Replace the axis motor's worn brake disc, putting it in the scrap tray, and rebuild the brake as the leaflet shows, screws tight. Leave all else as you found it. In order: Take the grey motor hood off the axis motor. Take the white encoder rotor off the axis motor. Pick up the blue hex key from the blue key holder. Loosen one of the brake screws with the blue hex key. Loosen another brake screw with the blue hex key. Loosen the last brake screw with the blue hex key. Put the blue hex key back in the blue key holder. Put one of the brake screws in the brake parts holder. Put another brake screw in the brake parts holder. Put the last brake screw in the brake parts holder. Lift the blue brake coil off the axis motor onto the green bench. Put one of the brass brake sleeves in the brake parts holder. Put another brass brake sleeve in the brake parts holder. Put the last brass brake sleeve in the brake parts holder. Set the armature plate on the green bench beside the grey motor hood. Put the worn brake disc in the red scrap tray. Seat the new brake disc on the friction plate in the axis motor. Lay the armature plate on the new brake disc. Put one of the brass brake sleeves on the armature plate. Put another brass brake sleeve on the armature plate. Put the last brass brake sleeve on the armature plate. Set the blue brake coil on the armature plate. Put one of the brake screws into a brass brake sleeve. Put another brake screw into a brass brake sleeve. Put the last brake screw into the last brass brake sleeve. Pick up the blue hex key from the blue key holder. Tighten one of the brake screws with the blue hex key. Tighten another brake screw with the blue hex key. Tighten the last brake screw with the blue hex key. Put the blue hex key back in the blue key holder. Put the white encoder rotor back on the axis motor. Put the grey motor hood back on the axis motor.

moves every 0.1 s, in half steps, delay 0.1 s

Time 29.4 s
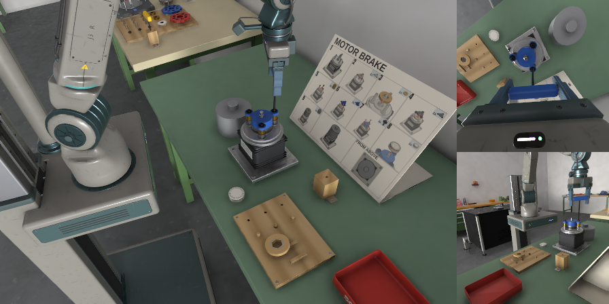C545 R518626431499600500501500600084e447531394

R500500500500612500500
R500500500498614502500
R500500500498614502500
R500500500498614500500
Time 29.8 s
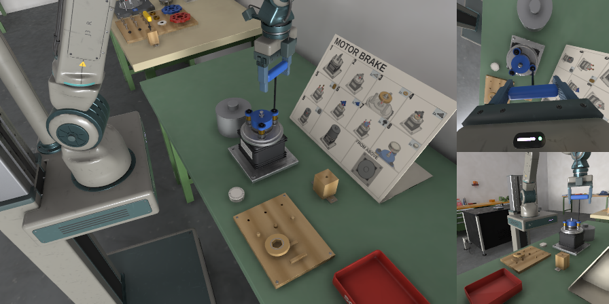C545 R518625431500600500573500568084e446530398

R500500500500614500500
R500500500500614500500
R500500500500614502500
R500498500500614502500
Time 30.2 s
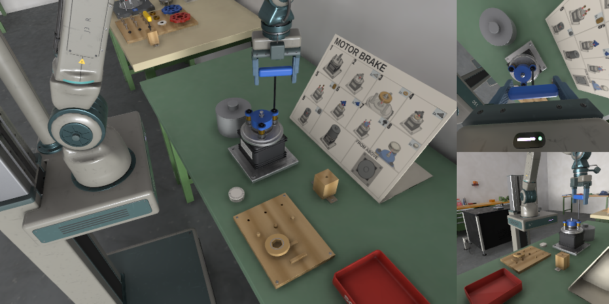C545 R518625431500600500599500489084e444530401

R500498500500614500500
R500500500498614500500
R500500500498614500500
R500500498500614500500
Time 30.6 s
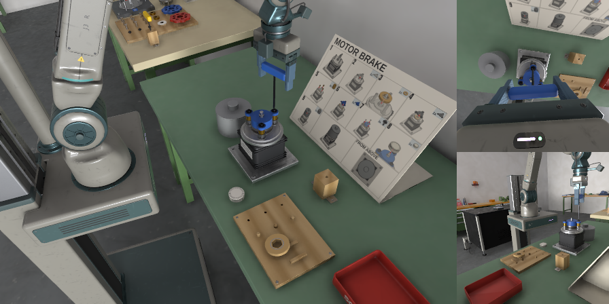C545 R518625431500600500557500418084e443530405

R500500498500616500500
R498498498500616500500
R500500500500614500500
R500500500500614500500
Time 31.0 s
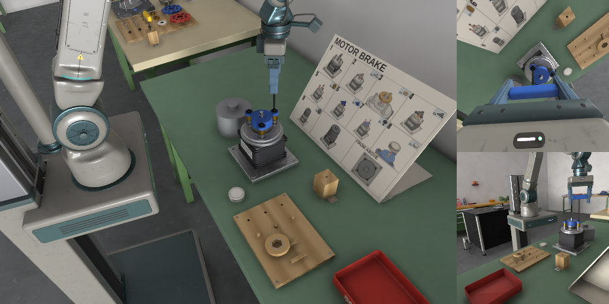C545 R518625431500600500474500404084e442530408

R500500500500614500500
R498498500500614500500
R498498498500614500500
R498500498500614500500
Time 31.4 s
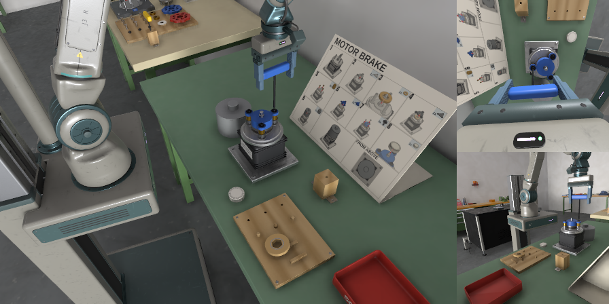C545 R518625431500600500410500457084e441530411

R500502500498614500500
R500502500498608500500
R500508500500566500500
R500514500500524500500
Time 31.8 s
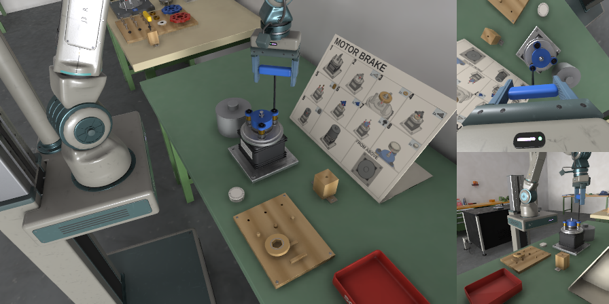C545 R517625431500600500408500539084e440531415

R500510498
R500504500
hold
hold
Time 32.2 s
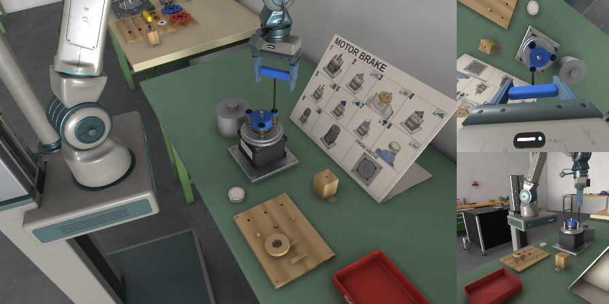C545 R517627431500600500413500549084e440531416

R500502500500450500500
R500502500500400500500
R502502500502382500500
R502502500502380500500
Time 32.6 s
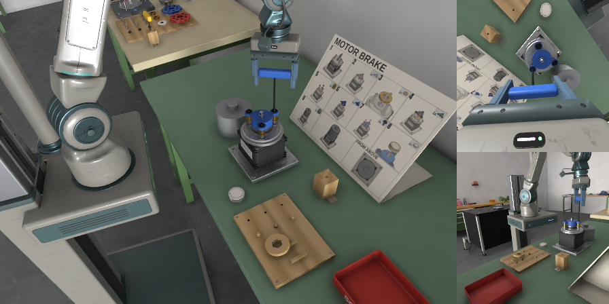C545 R517627431500600500401500514084e440531414

R502502502500380500500
R500502502500380500500
R500502502502380500500
R500502502502382502500
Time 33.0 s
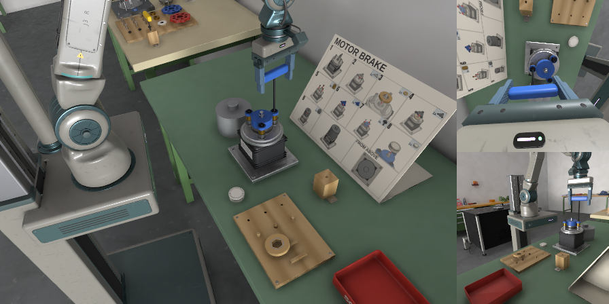C545 R518627431501600499427500431084e442530410

R500502502500382502500
R500502502500382500500
R500502502502380500500
R500502502502380502500
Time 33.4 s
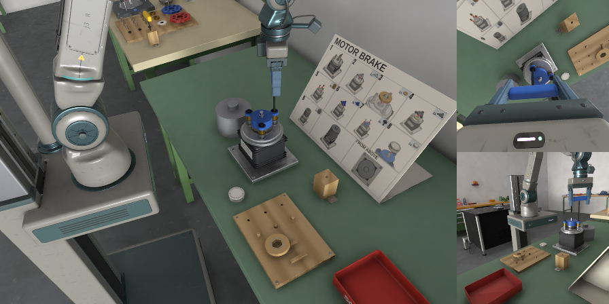C545 R518627431501600499508499400084e443530406

R500502502500380502500
R498502502502382500500
R498502500502382500500
R498502500502380500500
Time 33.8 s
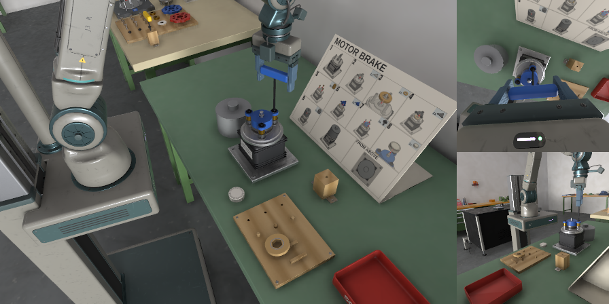C545 R518626431500600500583499444084e445530403

R500502500500380500500
R500502500500382500500
R500502500500382500500
R500502500502380500500
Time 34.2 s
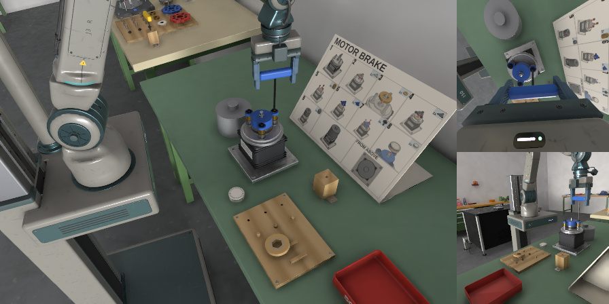C545 R518627431500600500595500530084e446531399

R500502500502380500500
R500502500502382498500
R500502500502382498500
R502500500502392498500
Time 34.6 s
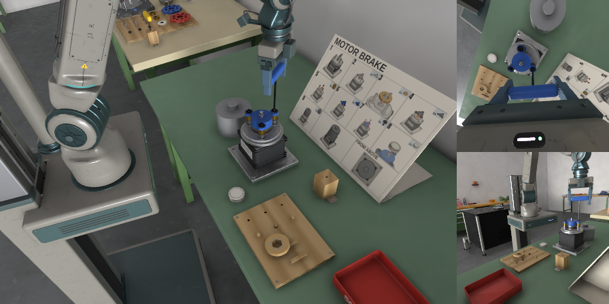C545 R518627431500600500536500593084e447531395

R502494500500452500500
R502486502500522500500
R502484502500574498500
R500492500500602498500
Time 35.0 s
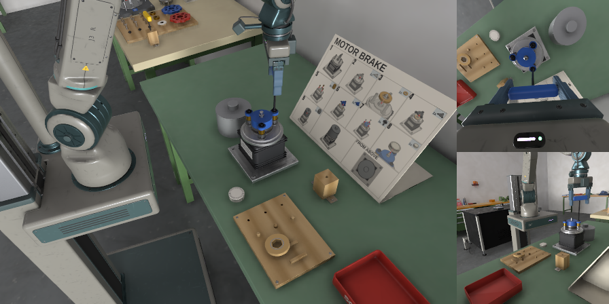C545 R518625431499600500501500600084e448531393

R500500500500612500500
R500502500500614502500
R500500500498614502500
R500498500498614502500
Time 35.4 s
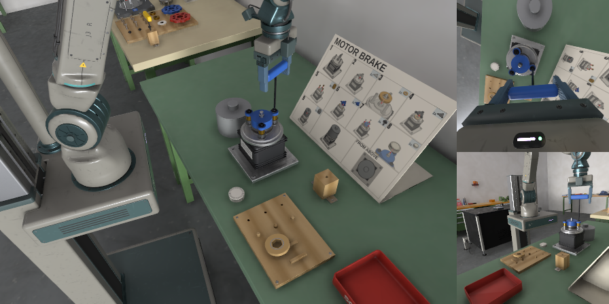C545 R518625431500600500573500569084e446530397

R500498500500614502500
R500500500500614500500
R500500498498614500500
R500500500498614500500
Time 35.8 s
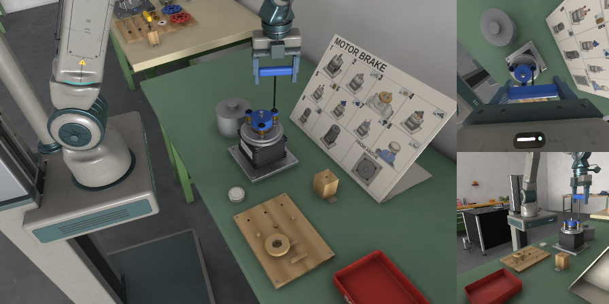C545 R518624431500600500599500489084e445530400

R500500500500614500500
R500500498500614500500
R500498498500616500500
R500498500500616500500
